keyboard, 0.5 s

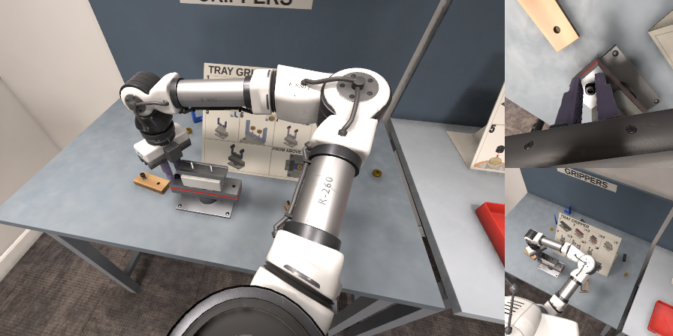R -201 445 391, 0 100 0, 66 0 75, 17. Base. Camera 528, 0 74 68, 100 0 0

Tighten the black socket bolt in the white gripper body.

> a2 s4 q34
